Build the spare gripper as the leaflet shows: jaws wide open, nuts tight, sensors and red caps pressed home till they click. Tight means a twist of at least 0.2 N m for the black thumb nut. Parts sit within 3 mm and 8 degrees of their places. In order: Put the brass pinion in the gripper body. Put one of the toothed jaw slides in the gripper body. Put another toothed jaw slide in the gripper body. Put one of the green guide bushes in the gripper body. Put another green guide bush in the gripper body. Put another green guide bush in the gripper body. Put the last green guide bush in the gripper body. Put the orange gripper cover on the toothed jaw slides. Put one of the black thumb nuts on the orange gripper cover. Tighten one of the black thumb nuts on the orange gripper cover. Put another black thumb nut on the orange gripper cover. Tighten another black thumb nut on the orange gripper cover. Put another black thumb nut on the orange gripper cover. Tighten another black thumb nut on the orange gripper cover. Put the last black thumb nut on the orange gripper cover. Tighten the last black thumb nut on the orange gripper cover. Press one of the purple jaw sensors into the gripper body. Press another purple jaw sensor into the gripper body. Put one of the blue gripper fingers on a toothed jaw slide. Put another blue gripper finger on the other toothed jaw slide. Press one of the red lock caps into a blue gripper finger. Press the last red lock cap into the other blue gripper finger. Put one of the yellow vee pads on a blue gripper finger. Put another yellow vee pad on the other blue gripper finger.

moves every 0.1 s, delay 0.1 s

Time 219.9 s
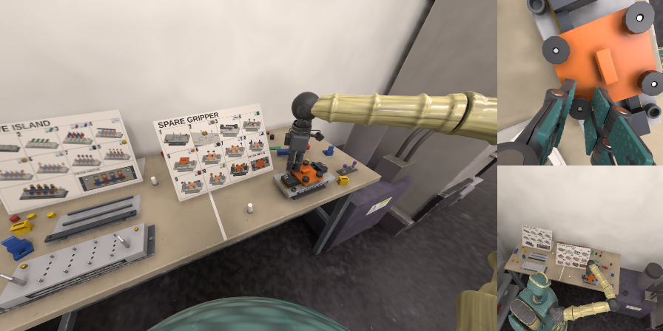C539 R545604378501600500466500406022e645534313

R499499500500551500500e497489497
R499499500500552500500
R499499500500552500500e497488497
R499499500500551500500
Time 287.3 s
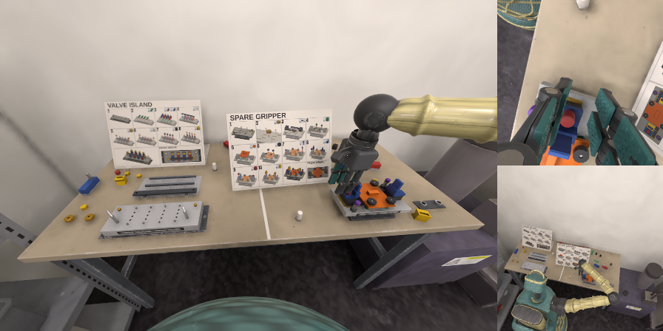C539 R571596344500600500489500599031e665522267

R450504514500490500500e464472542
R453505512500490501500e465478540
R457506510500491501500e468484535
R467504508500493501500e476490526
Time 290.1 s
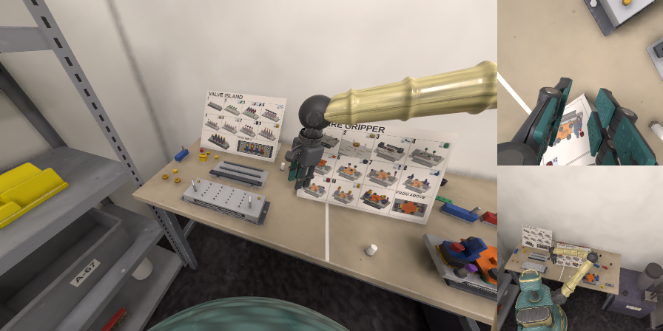C539 R543598352500600500469500595031e642506294

R491500506500498500500
R481501514500496500500
R470502522500493500500e473495528
R464501527500491500500e467497534
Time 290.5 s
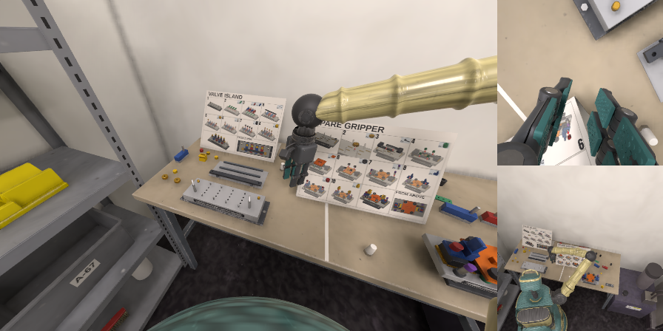C539 R538599356500600500465500594031e638504298

R460502530500491500500e463498536
R458502531500490500500e461500535
R457502532501490500500e461502533
R458502532501490501500e461504532
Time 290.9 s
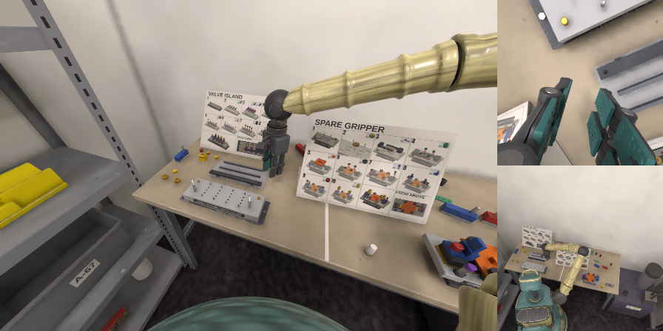C539 R520599370501600499451501587031e622503313

R458502532501490501500e461506531
R457501532501490501500e460508529
R457502532501490500500e460510528
R457502532501490500500e460512526
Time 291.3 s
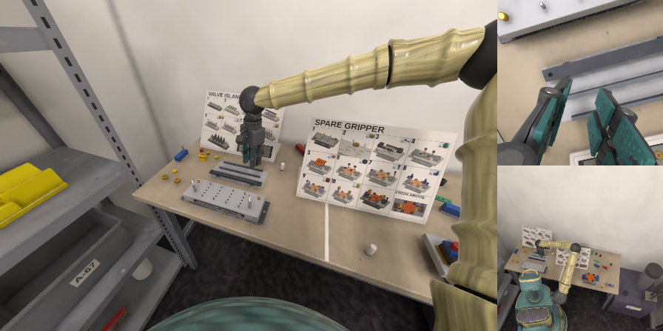C539 R502600384500600499438501579031e604506328

R458502532501490501500e460513524
R459502531501490501500e460514522
R459502531501490500500e459515521
R458502532501490500500e457516520
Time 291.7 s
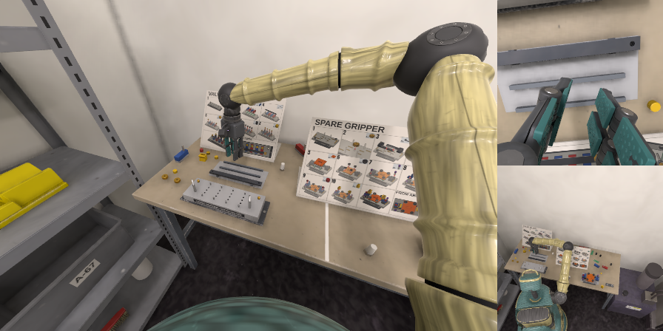C539 R484601399500600499427501568031e586512339

R458501533501490501500e456517518
R458502532501490501500e455519516
R458502532501490500500e453522515
R458502532501490500500e452522513
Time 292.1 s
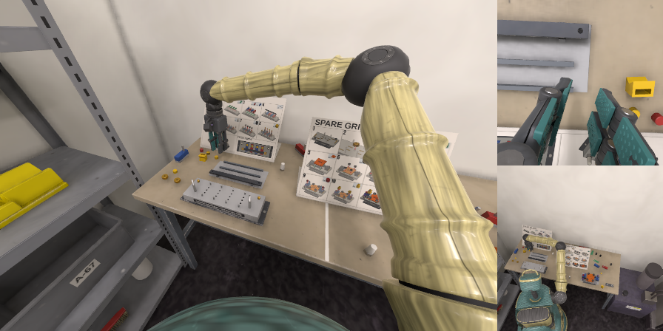C539 R465602413500600499417501556031e566520348

R458502532501490500500e450522509
R459501532501490500500e448524506
R462502530502491500500e449525505
R466502526502492501500
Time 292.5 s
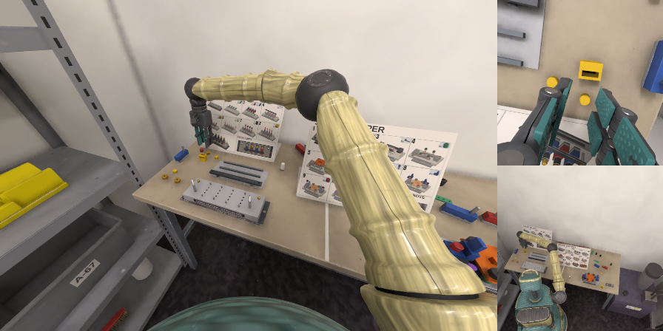C539 R447603427500600499410501543031e543531353

R476501519501494501500
R486500512501497500500
R493499506
R497499502501499500500
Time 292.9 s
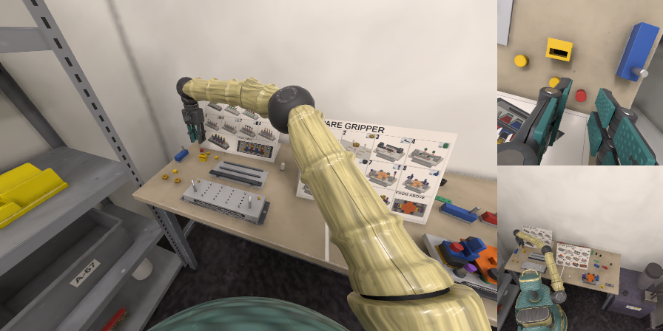C539 R438603434500600499407501536031e526539353

hold
R501500500
hold
hold
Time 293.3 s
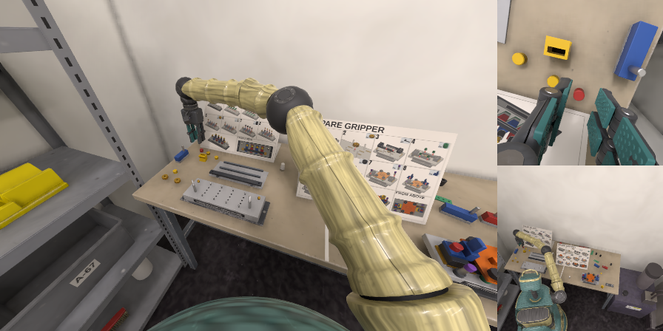C539 R438603435500600500407500536031e525540353

R500508500
R500518501
R500526501e503513504
R499529500501500500500e504515505
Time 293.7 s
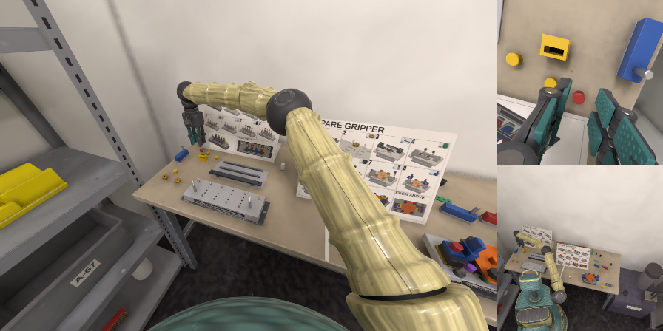C539 R438609435500600500407500536031e525541354

R499526500
R500521500
R500514500
R500509499
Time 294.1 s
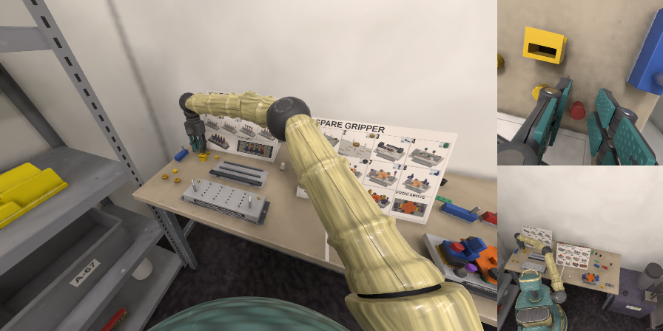C539 R437619435500600500407500536031e526546355

R500504499
hold
R500500500
R500500500500500500469
hold
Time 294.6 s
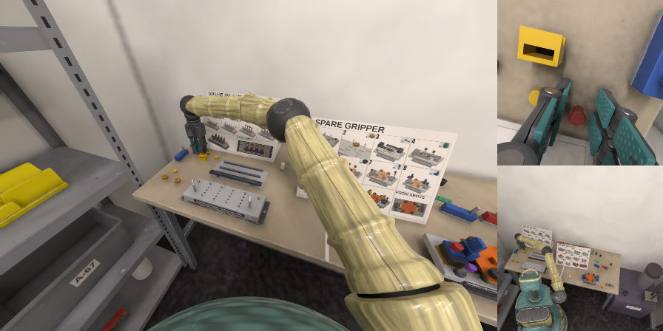C539 R437621435500600500407500536031e526547356

hold
hold
hold
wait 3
R500488500
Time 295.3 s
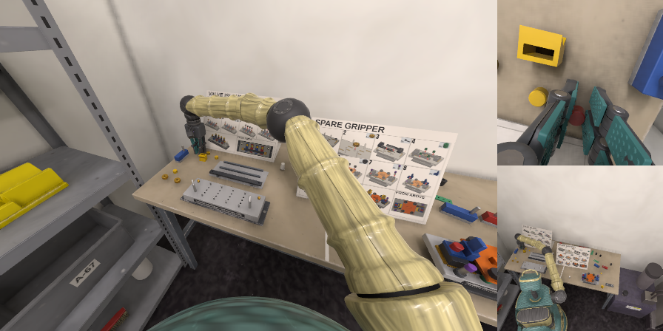C539 R437621435500600500407500536017e526547356

R500474500
R501460499e501483495
R504452497500499500500e504480495
R512451493500496500500e514474495
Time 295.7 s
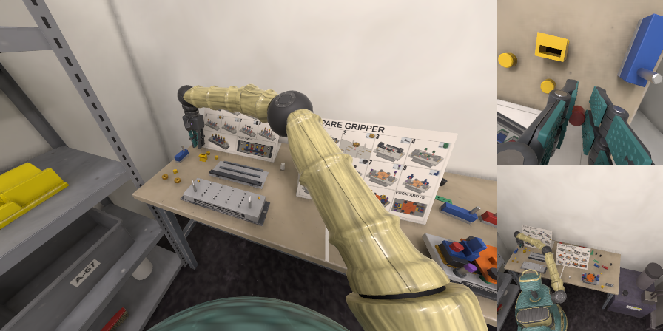C539 R438608435500600501407500536017e526543354

R520455487500492500500
R530467480499487500500
R539480475499483500500e554475497
R544490472499482500500e561481497
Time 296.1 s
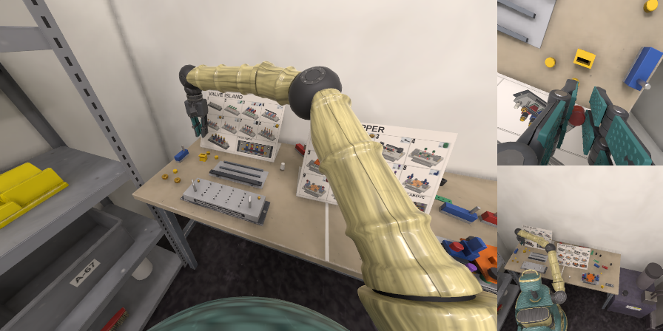C539 R448591428500600501402500521017e538529352

R546494471499482500500e561486495
R546497470499481499500e559490493
R547497471498481499500e557493491
R547498471498481499500e556495489
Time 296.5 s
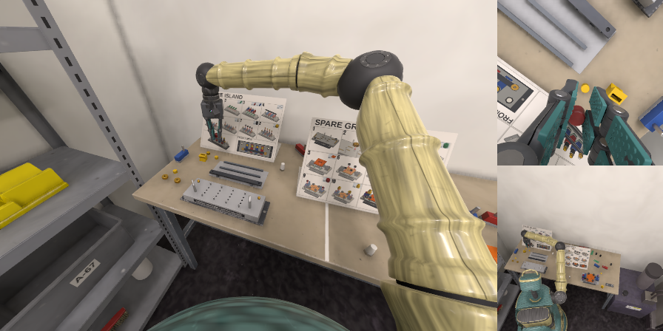C539 R468589415500600502400500493017e565522349

R547498471499481500500e555497487
R546497470499481500500e554498485
R546497470499482499500e551500484
R546498471499482499500e550502482
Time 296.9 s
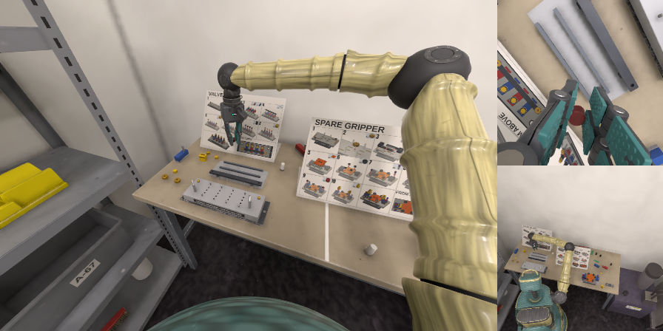C539 R488587402499600501406500465017e589520343

R546498471499481499500e550504480
R547497471499481499500e549506479
R546497471499481499500e548507477
R546498471499481499500e547509475
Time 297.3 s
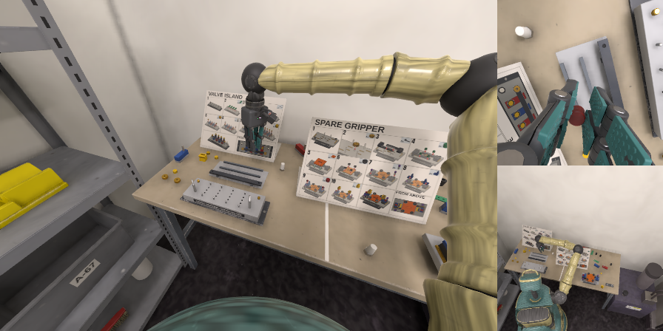C539 R508586389500600502420501440017e612521333

R546498471499481499500e546510473
R546498470499481500500e545511471
R545497471499482500500e544513470
R543498473499483499500e539514471
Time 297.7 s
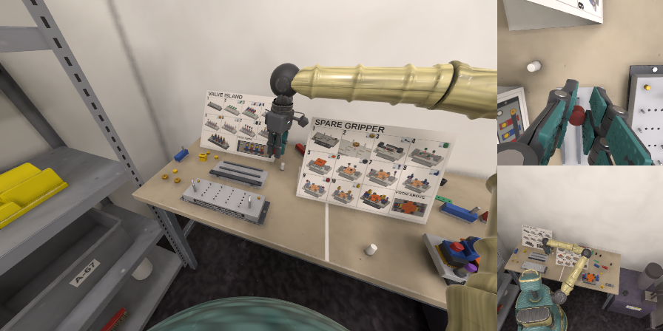C539 R528585375499600501440501420017e632525321

R539499476499484499500e534513472
R528499482499488499500e525510478
R517499488499492499500
R507500494
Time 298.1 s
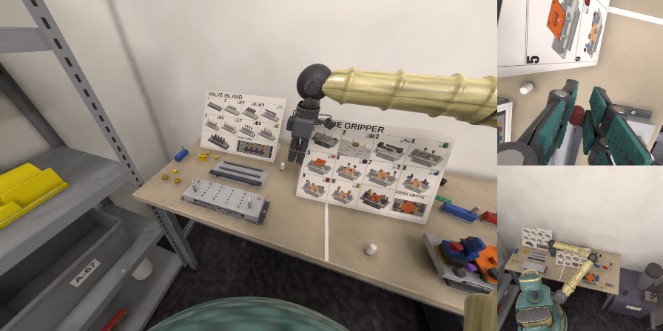C539 R543584366499600501458501409017e647531308

hold
R500500500
hold
hold
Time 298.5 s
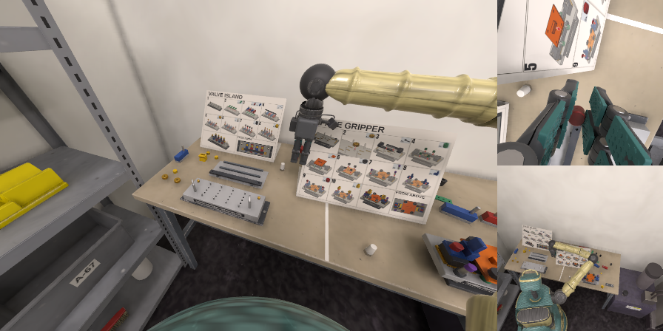C539 R544584365500600500459500409017e649531307

hold
R498500500
hold
hold
hold
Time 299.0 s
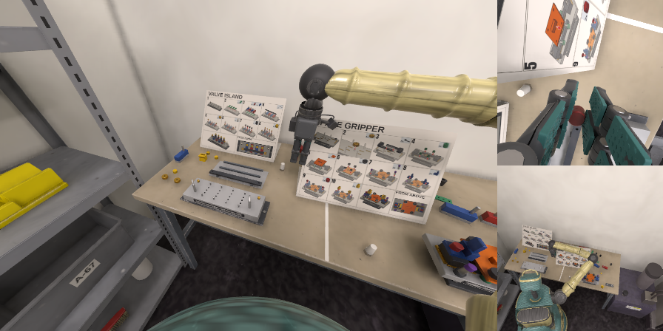C539 R544584365500600500459500409017e649531307

hold
B500500494
B500500482
B500500468
R502499499 B500500455
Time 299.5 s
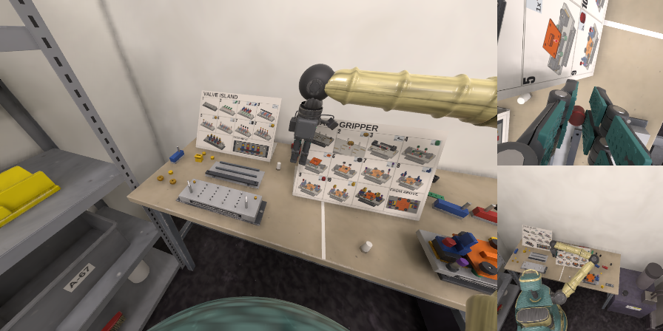C539 R544584365500600500459500409017e648531309

B500500445
R501500499 B500500437
B500500431
R500499499 B500500427
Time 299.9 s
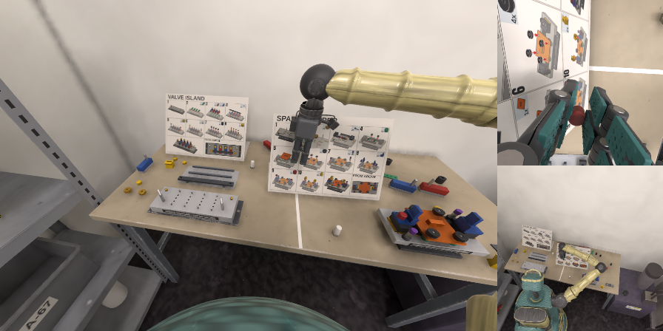C539 R544584365500600500459500409017e646531311

R500499499 B500500426
B500500427
B500500432
B500500438
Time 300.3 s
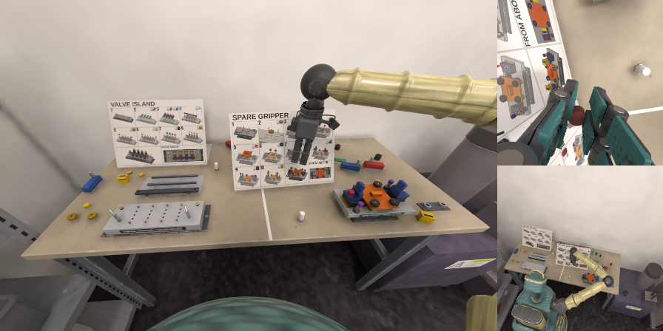C539 R544584365500600500459500409017e647531310

B500500447
R498500500 B500500458
B500500470
R498500501 B500500483
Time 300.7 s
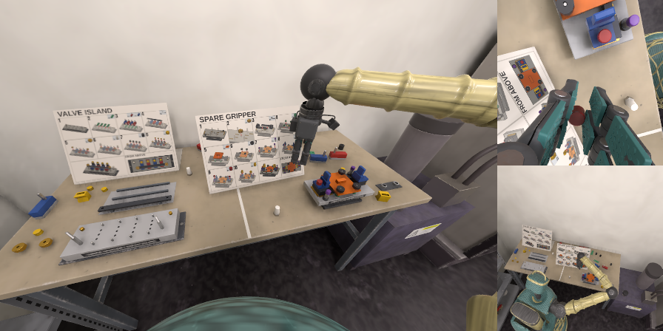C539 R544584365500600500459500409017e648531308

R498500501
hold
hold
hold
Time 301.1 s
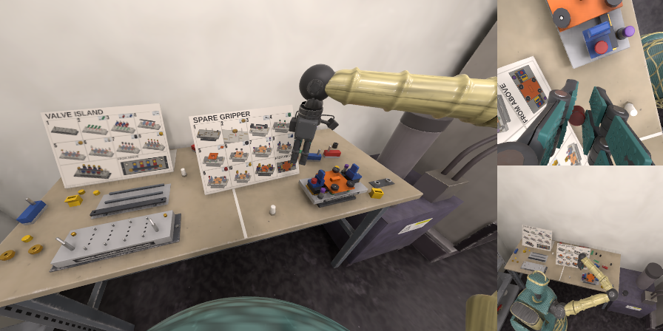C539 R544584365500600500459500409017e649531307

hold
hold
R510499500500497500500
R522497501500493500500
R536495502500489500500
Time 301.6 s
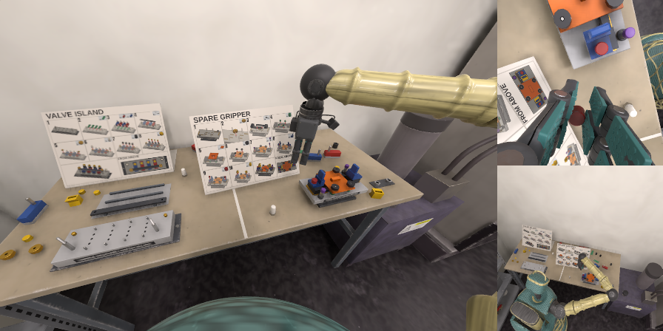C539 R546584365500600500461500408017e650532306

R545495503500486499500e525517475
R549494503500485499500e526520473
R551494503500485499500e524518472
R552494503500484499500e522517472
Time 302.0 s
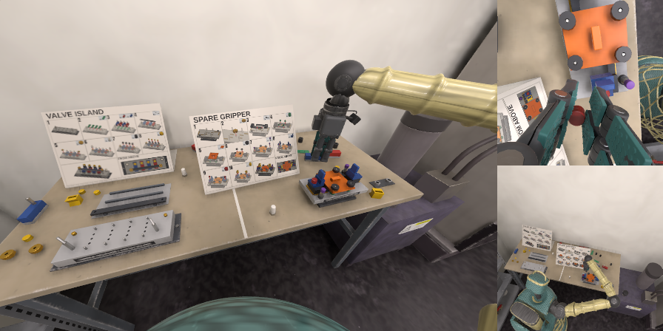C539 R564582366500600500480500402017e660538295

R551494502500484499500e520518473
R551494503500484499500
R551496503500484499500
R546504502499486499500
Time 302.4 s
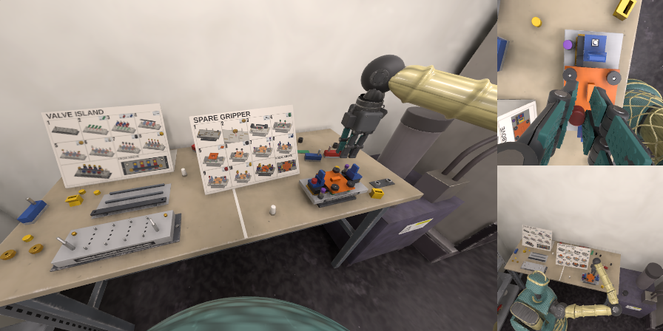C539 R587579367500600501504501400017e669546282

R539514502500488499500
R526522502500492499500
R515526501500495499500e507516491
R506526501
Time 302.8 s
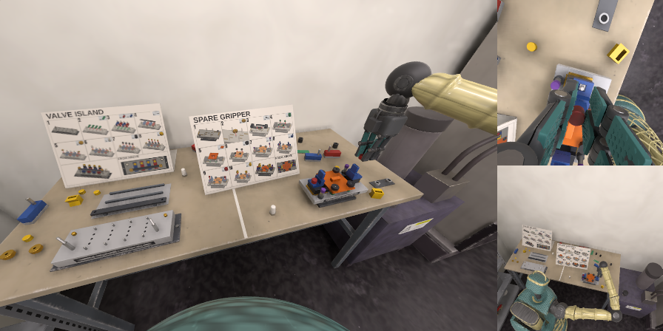C539 R604585367500600500522500402017e674553273

R502523500
R500514499
R499506499
hold
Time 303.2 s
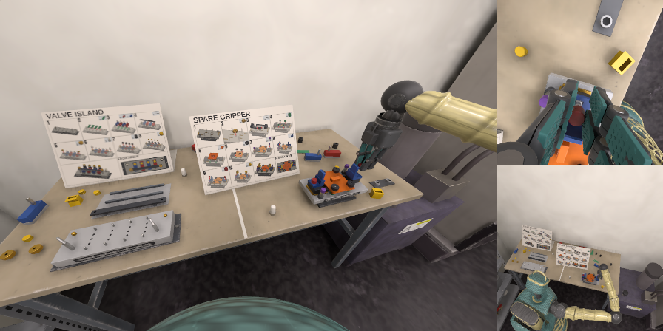C539 R606594367500600500524500403017e675557272

R499499501
hold
hold
hold
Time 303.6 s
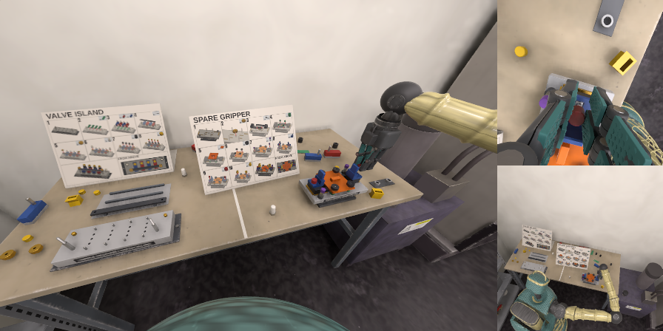C539 R606595368500600500524500403017e675557272

hold
hold
R500499499
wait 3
R499505499
R498511498
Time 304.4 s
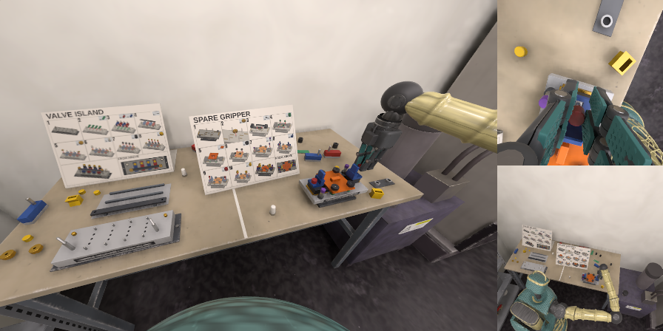C539 R606594367500600500524500403017e675557272

R498512498
R499509499500499501500
R499507499
R499505499500500500500
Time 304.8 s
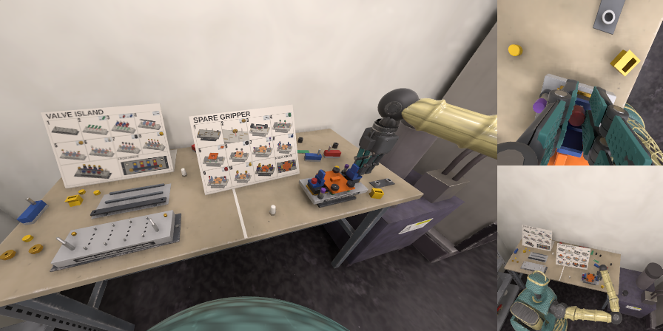C539 R606599367500600500525500403017e676558271

R499503500
hold
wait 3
R500503499
R500506499
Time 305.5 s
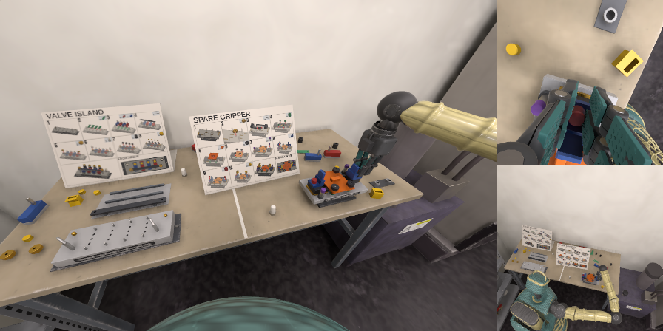C539 R605601367500600500525500403017e676559271

R500509500
R500511500
R500511500
hold
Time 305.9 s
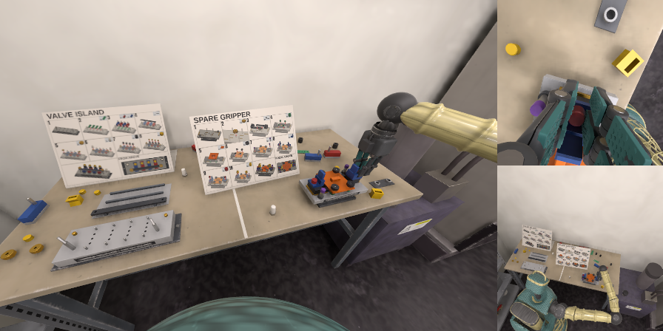C539 R606601367499600500524500403018e676559271

hold
hold
R500505500
R500501500
R500498500
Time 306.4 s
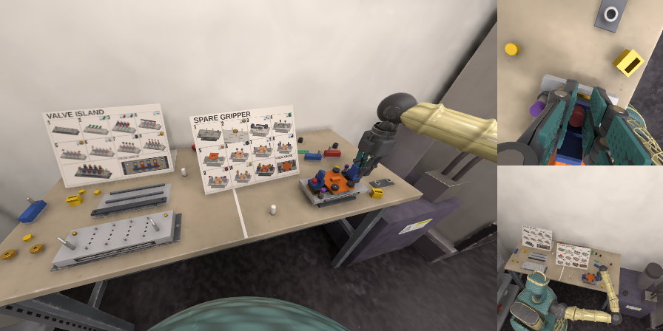C539 R606601367499600500524500403017e676559271

R500496500
R500495500
hold
R500496499
